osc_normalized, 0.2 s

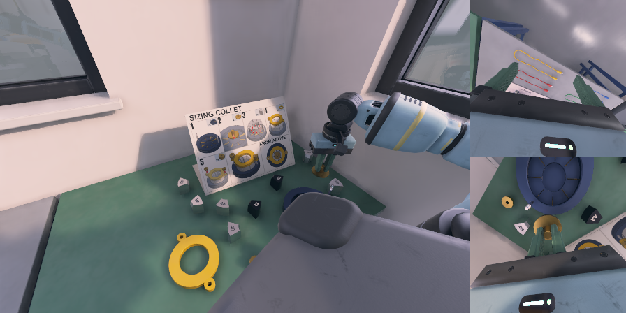R 278 -590 136, 0 -1 -100, 73 69 0, 15. L 407 581 307, 0 0 -100, 0 100 0, 110. Base. Head -45 38. Camera 159 -61 539, 56 -56 -62, -71 -71 0

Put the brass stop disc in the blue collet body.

[-0.088, 0.270, -0.032, 0.003, -0.002, 0.210, 1.00, 0.000, 0.000, 0.000, 0.000, 0.000, 0.000, -1.00, 0.000, 0.000, 0.000, 0.000, 0.000]
